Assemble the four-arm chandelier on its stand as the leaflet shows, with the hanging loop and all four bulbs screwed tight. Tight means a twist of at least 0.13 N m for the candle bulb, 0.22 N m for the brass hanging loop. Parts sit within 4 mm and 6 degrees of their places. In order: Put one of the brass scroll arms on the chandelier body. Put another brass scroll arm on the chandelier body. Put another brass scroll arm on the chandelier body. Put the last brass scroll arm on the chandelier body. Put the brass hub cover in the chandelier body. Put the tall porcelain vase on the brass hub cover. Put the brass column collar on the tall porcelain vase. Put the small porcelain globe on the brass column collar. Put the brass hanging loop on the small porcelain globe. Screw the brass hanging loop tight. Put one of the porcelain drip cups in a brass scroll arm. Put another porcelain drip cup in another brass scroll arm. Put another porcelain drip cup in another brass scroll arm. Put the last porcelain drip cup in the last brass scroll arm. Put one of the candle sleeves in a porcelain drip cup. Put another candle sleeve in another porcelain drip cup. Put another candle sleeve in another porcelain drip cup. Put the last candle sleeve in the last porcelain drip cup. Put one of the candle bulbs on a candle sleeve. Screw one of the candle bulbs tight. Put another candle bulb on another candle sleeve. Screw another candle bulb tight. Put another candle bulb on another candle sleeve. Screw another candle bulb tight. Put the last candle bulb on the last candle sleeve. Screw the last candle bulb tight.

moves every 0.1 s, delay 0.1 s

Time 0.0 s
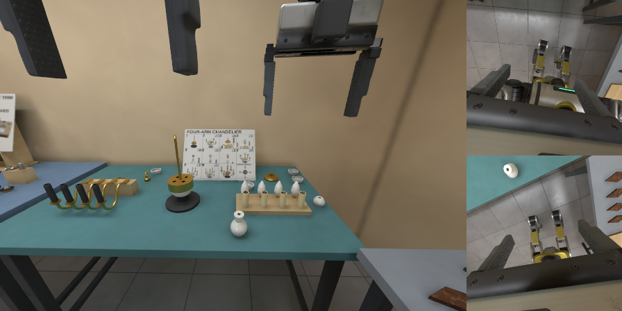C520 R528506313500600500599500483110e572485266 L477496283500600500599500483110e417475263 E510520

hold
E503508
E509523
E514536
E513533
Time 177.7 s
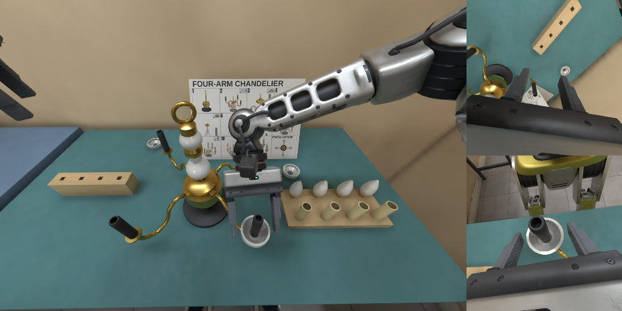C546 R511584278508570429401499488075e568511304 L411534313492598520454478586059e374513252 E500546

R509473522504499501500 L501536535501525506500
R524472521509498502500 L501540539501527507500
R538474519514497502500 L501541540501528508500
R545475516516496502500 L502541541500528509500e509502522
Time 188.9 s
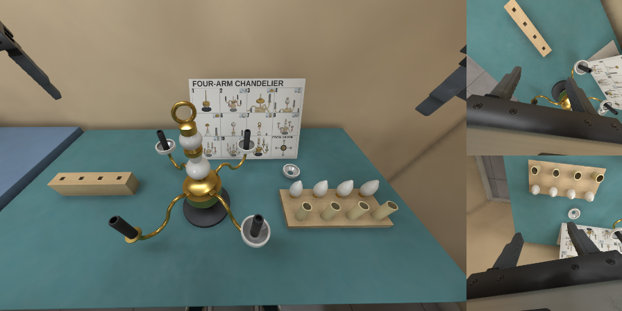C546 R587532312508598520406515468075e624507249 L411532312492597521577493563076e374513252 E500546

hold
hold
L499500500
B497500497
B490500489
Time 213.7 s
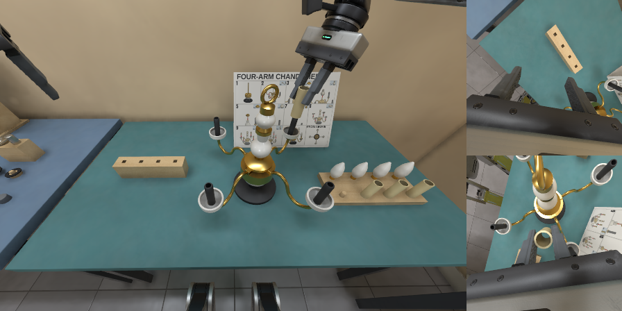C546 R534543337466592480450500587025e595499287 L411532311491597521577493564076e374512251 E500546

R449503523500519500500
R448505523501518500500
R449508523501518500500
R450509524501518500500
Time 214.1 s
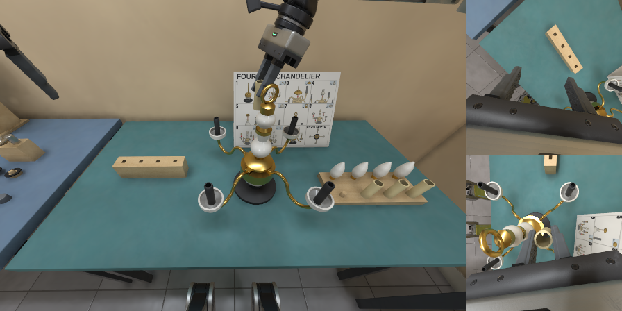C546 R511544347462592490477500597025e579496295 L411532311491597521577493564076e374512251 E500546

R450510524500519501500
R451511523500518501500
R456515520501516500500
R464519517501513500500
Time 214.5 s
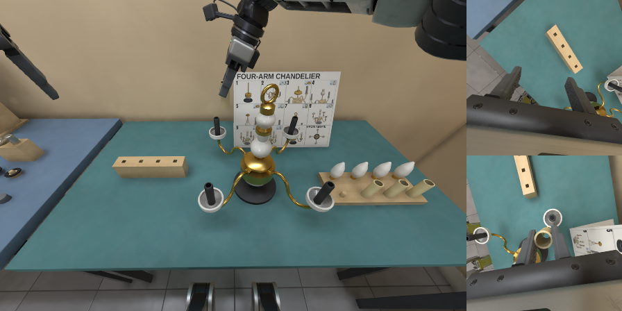C546 R489548357461592500504501600025e559499300 L411532311491597521577493564076e374512251 E500546

R479520511501508500500
R492518506501504500500
R499511502
hold
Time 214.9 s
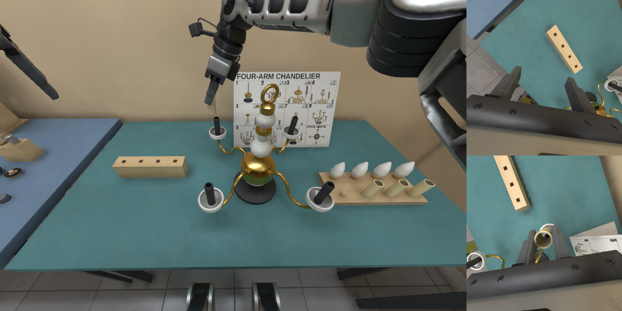C546 R481556361461592506515500599025e549504302 L411532311491597521577493564076e374512251 E500546

hold
hold
R502500500
R503502500
R504503500
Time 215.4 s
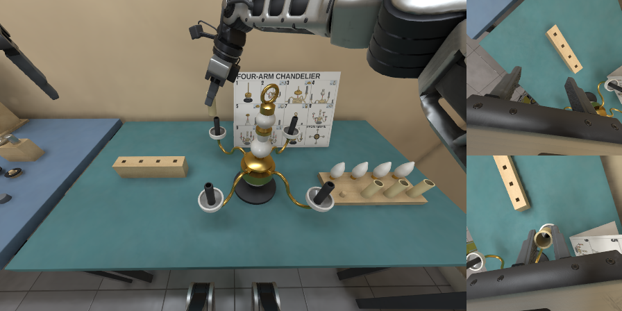C546 R481556361461592506514500599025e549504302 L411532311492597521577493564076e374512251 E500546

R505503500499500499500
R505503499
R504503499
R503503500
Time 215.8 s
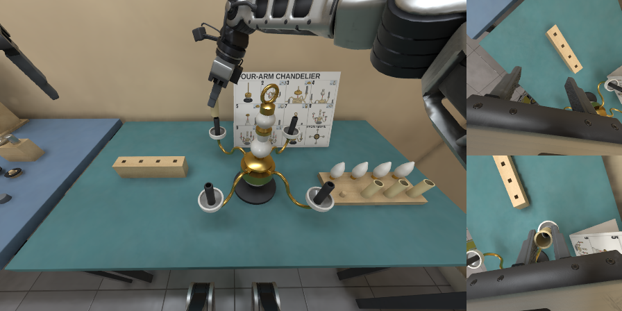C546 R483557361462592505514501599025e551504302 L411532311492597521577493564076e374512251 E500546

R502504500
R500506500
R500506500
R500505500
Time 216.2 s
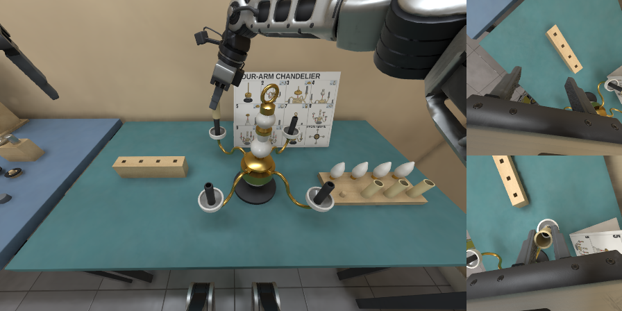C546 R484559361462592505515500599025e552505303 L411532311492597521577493564076e374512251 E500546

R500505500
R500505500
hold
hold
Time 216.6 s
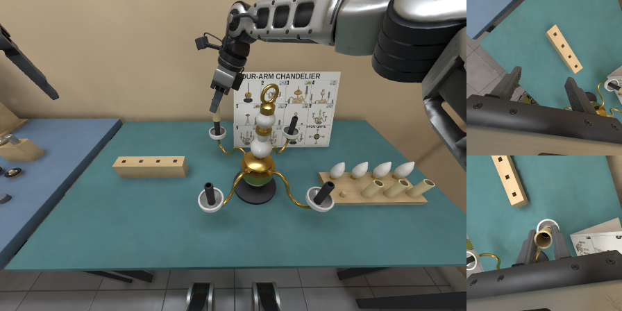C546 R484562361462592505514501599025e552506303 L411532311492597521577493564076e374512251 E500546

hold
R500507500
R501515500
R501522500
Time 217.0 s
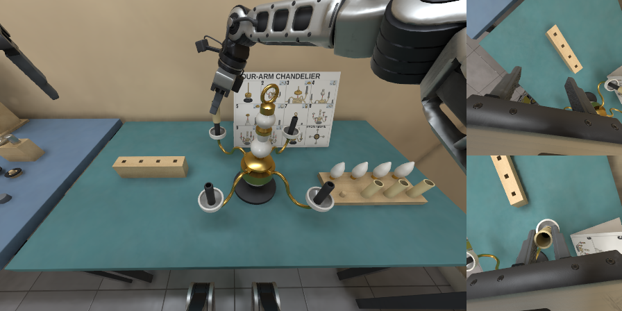C546 R484564361462592505514501599025e552506303 L411532311492597521577493564076e374512251 E500546

R501524500
R500522500
R500519500
R500514500
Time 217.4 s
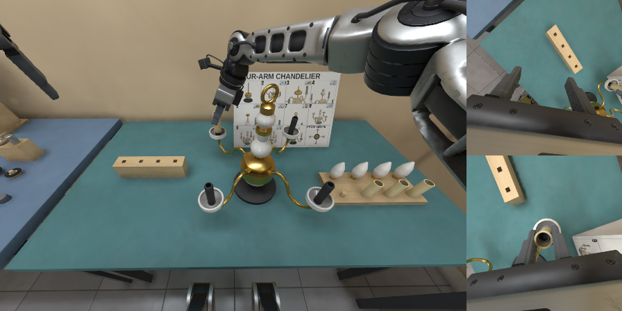C546 R484574361462592505514500599025e553510305 L411532311492597521577493564076e374512251 E500546

R500510500500500499519
hold
R500501500500500500500
hold
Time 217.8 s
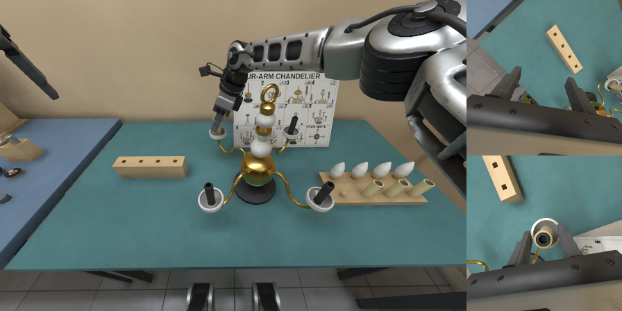C546 R484577361462593505515500599044e552513305 L411532311492597521577493564076e374512251 E500546

hold
hold
R501489500
R504478500500500500512
R511472501
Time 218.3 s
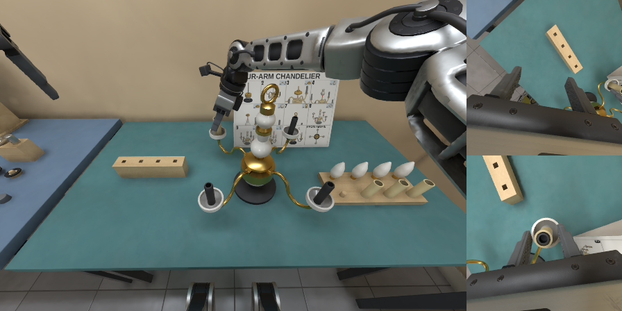C546 R484575361462592505514501599044e552512305 L411532311492598521577493564076e374512251 E500546

R521473503499500499500
R536482507499501497500
R549492510499502496500e523491496
R556499509498503496500
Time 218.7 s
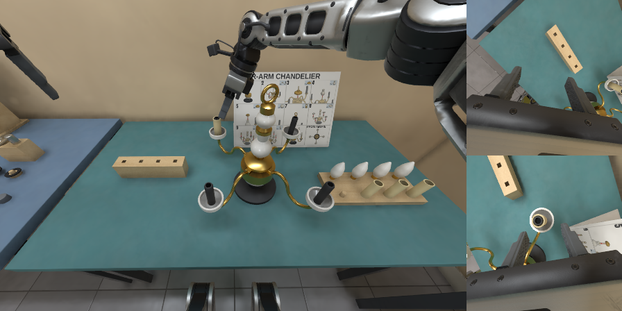C546 R494565363464593505515501599056e558506303 L411532311492597521577493564076e374512251 E500546

R557500508498503496500
R557501505498503495500
R557501503498503495500
R557501499499503495500
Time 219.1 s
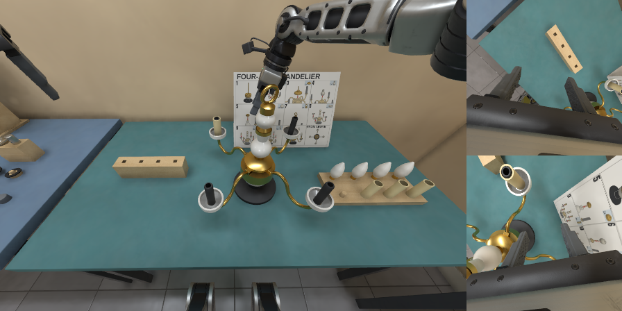C546 R519565366470595504520502598056e570505301 L411533311492597521577493564076e374512251 E500546

R557500496499503495500
R557500491498503495500e533500486
R556501487498503495500e534501484
R554502483499503495500e536502481
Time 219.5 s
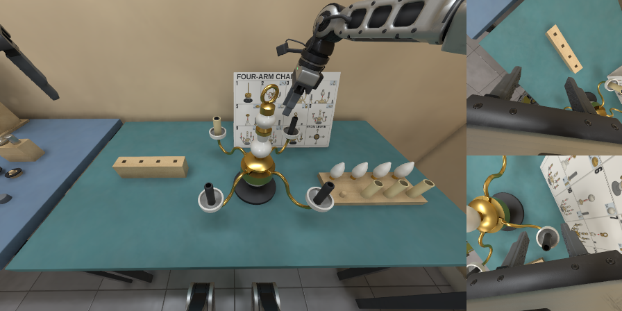C546 R545565364477597503525503597056e584504296 L411533311492598521577493564076e374512251 E500546

R553504478499503495500e537503478
R550507474498503495500e536504475
R548512471498503495500e536509473
R544516469499503495500e534511471
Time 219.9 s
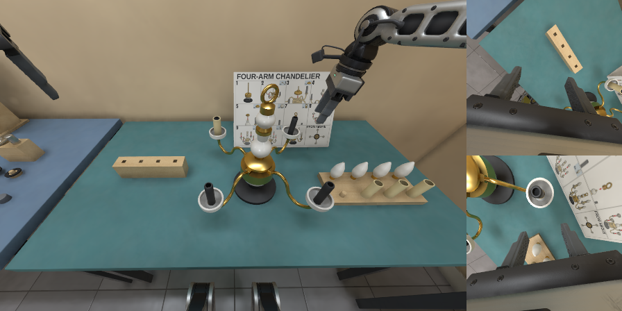C546 R568567355485599502529502596056e601505286 L411532311492597521577493564076e374512251 E500546

R541519466499503495500e533515468
R538521464499503496500e531519467
R536525463498503496500
R533527462498503496500e524522465
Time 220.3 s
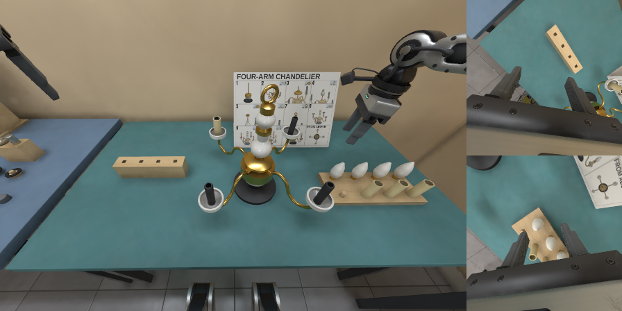C546 R587575340491600502534501594056e616512272 L411533311492598521577493564076e374512251 E500546

R530527462499502496500e522524462
R528526464499502496500
R525525467499502497500
R518519476499502498500
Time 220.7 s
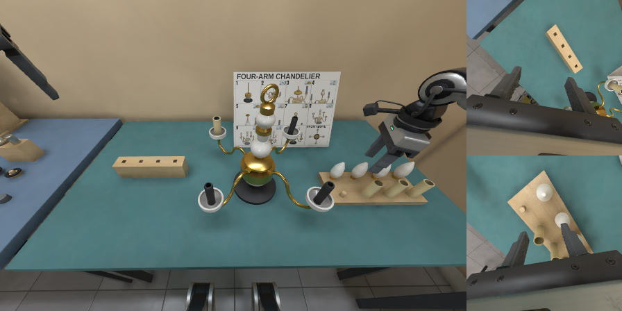C546 R600587324497600501538500593056e625521256 L411532311492597521577493564076e374512251 E500546

R511512484
R505505492500500499500
hold
hold
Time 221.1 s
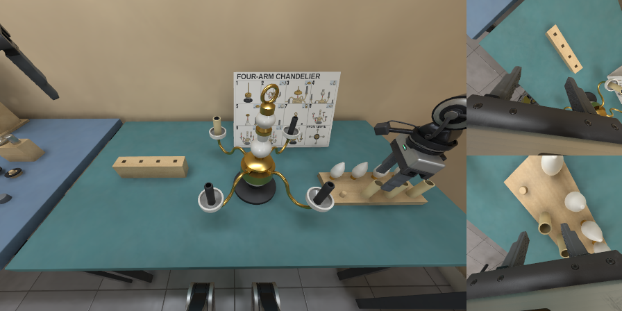C546 R606592316500600500539500592056e628526248 L411532311492597521577493564076e374512251 E500546

hold
R500507501500500500487
R500515501
R501520501499501500500
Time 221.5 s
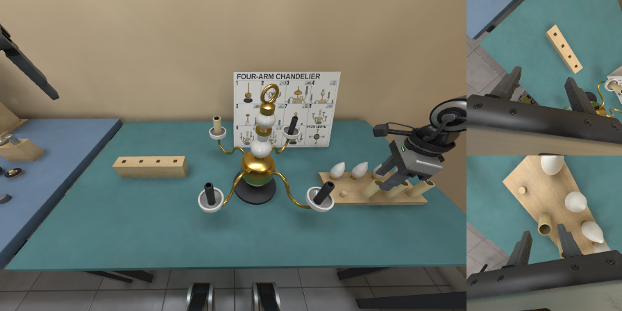C546 R606595316500600500539500592043e628526248 L411532311492597521577493564076e374512251 E500546

R501522501
R500519501
R500513500
R500507500
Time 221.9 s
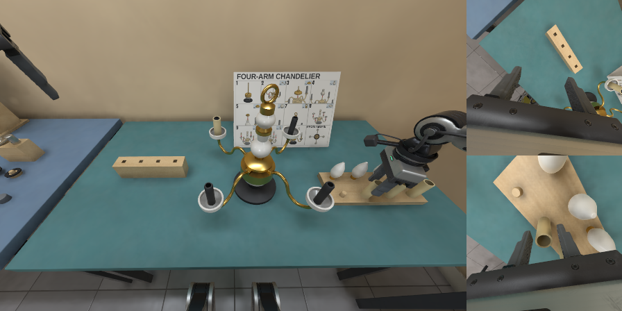C546 R606603316500600499540501592043e627526251 L411532311492597521577493564076e374512251 E500546

hold
hold
R500499500500500500460
R500499500500500500460
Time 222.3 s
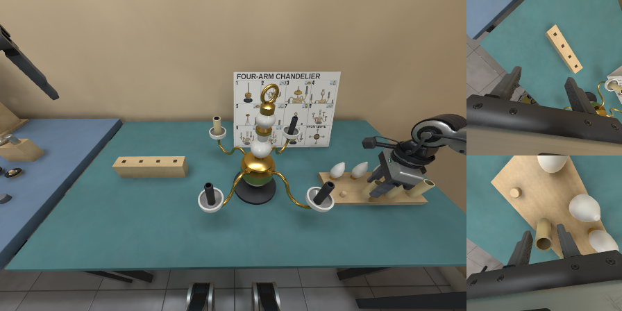C546 R606604316500600500540501592043e627527251 L411532311492597521577493564076e374512251 E500546

R500500500500500500465
hold
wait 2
R500490500
R499478500
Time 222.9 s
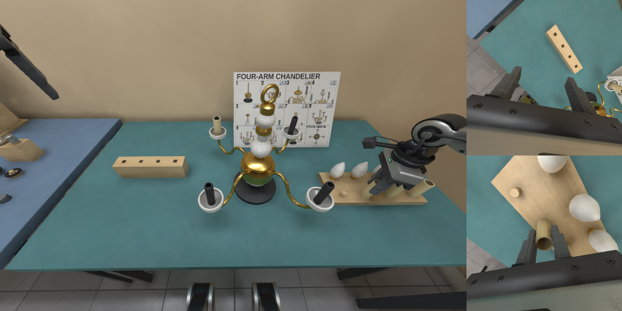C546 R606604316500600499540501592025e627527251 L411532311492597521577493564076e374512251 E500546

R497465502
R493457506
R485453512
R478451517
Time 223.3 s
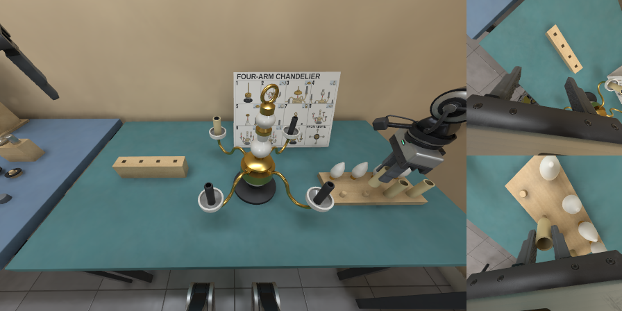C546 R604587318500600500540500592025e628525250 L411532311491597521577493564076e374512251 E500546

R474452520
R472454522
R469457524
R465461527
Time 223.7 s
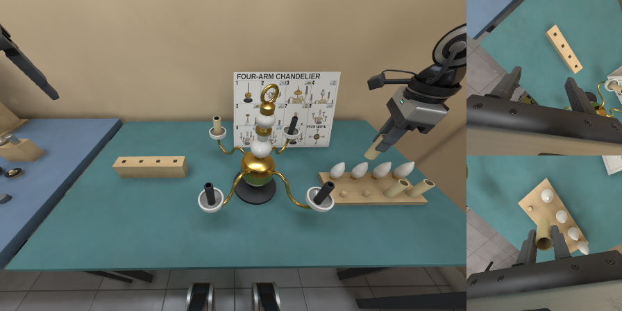C546 R592566327500600499540500592025e623517260 L411532311491597521577493564076e374512251 E500546

R462467530e473475535
R460472531e469476534
R458480533501500500500
R455488535
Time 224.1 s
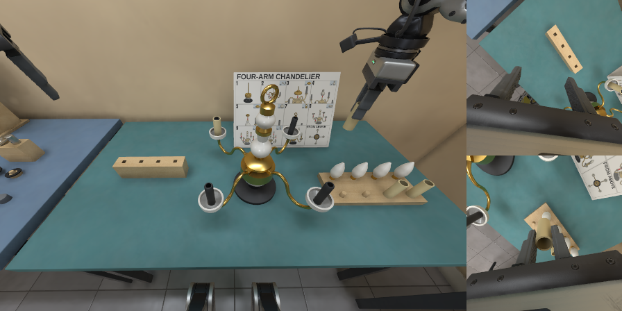C546 R575552340500600499540501592025e611507276 L411533311491597521577493564076e374512251 E500546

R454496536
R455502535
R459506532501499500500
R466510527
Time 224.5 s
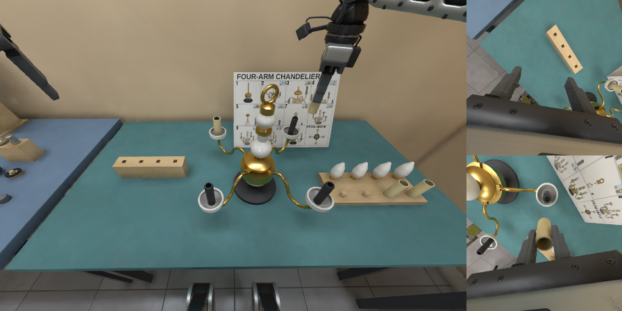C546 R555551356500600499540501592025e592503292 L411533311491597521577493564076e374512251 E500546

R477513519
R488514511
R496509504
hold
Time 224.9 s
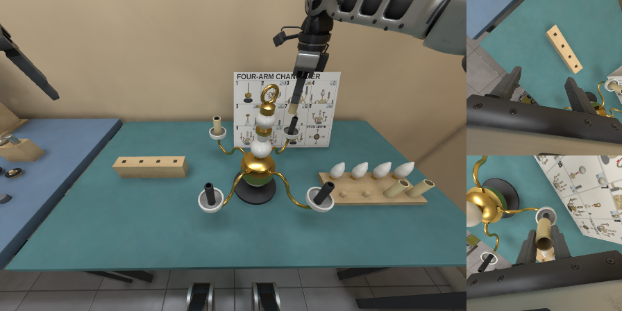C546 R546556363500600500539500592025e580506299 L411533311491597521577493564076e374512251 E500546

hold
hold
hold
R502501500
R504502499
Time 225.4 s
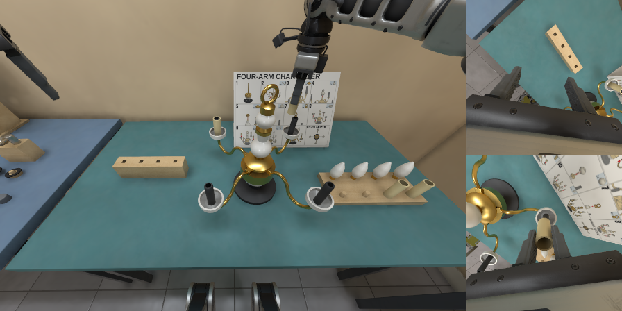C546 R546556363500600500539500592025e580507299 L411533311492597521577493564076e374512251 E500546

R504503499
R504503499
R504502498500500499500
R505502498
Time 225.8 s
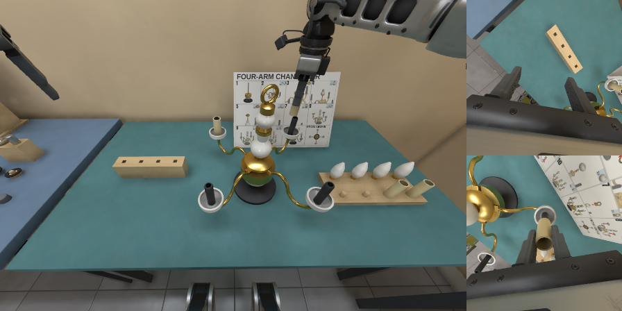C546 R548558362500600500539500592025e581507299 L411533311492597521577493564076e374512251 E500546

R505502499
R504503499
R502504499
R501505499
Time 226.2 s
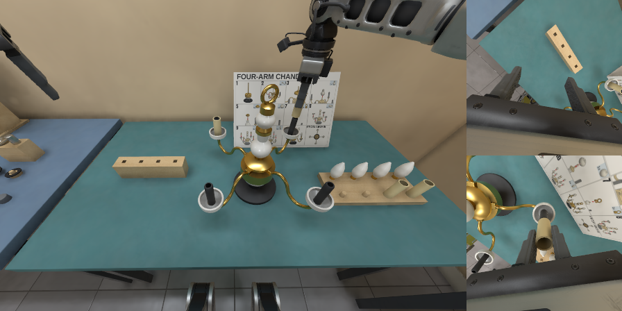C546 R550559362501600500539499592025e583507298 L411533311492597521577493564076e374512251 E500546

R500505500
R500505500
R500505500
R500505500
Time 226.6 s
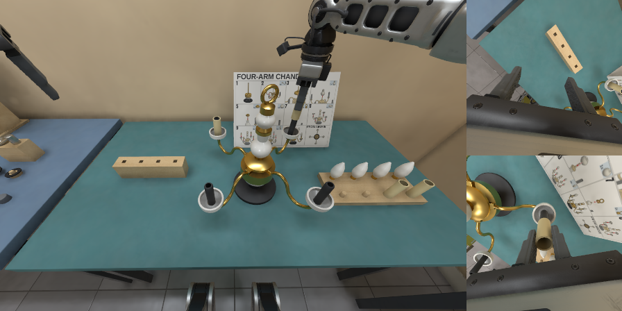C546 R550561362501600500539500592025e583508298 L411533311492597521577493564076e374512251 E500546

R500503500
hold
R500500500
hold
R500501500
R500507500
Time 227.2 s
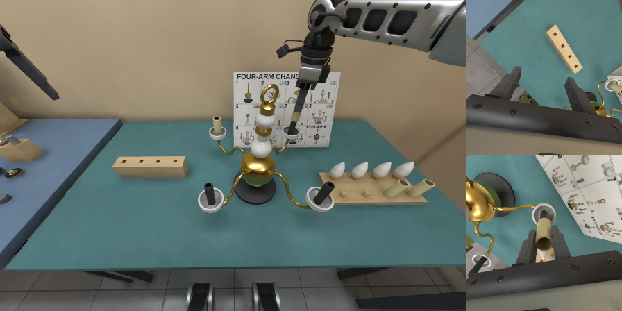C546 R550562362501600500539499592025e584509298 L411533311492597521577493564076e374512251 E500546

R500515501
R500521501
R500524500
R501522500
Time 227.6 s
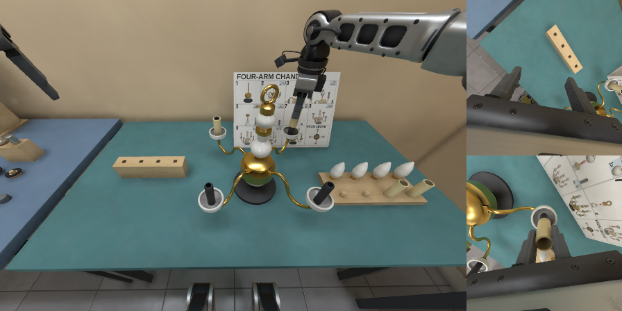C546 R550569362501600500539500592025e584511299 L411533311492597521577493564076e374512251 E500546

R500519500
R500514501
R500510501500500500519
R500505500
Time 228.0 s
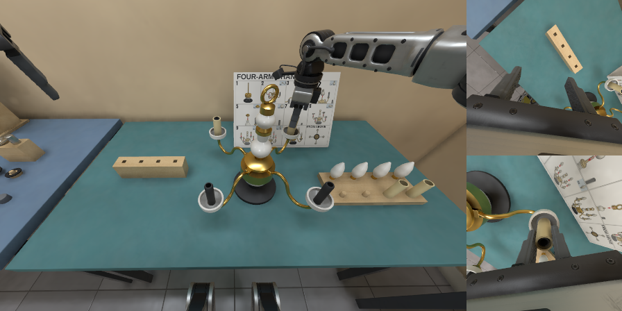C546 R550577362501600500539500592025e585515299 L411533311492597521577493564076e374512251 E500546

hold
hold
hold
hold
R500489501
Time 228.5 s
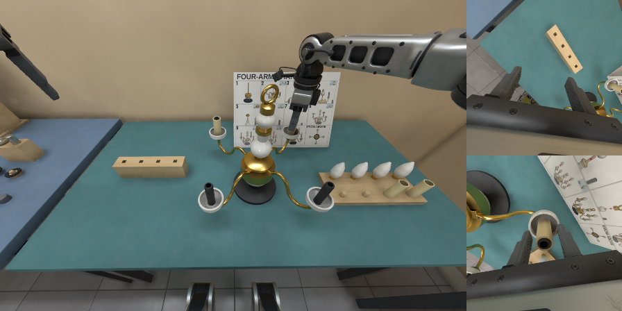C546 R550578362501600500539500592044e585516299 L411533311492597521577493564076e374512251 E500546

R502479500500500500512
R507473495499497501500
R515475490498494502500
R529490483498489504500
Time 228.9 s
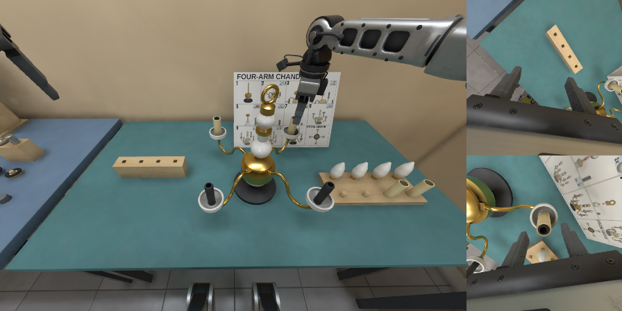C546 R552568360500600499536501593056e586513298 L411533311492597521577493564076e374512251 E500546

R540507476497484505500e538503477
R545515473496482506500
R545516473497482507500
R545516473497483507500
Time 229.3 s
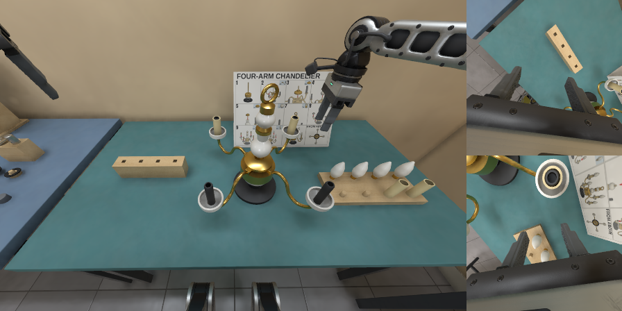C546 R569571350493600494513507599056e601513289 L411532311492598521577493564076e374512251 E500546

R545516473497483507500
R544516473498482507500
R545516473499482508500
R545515473499482508500
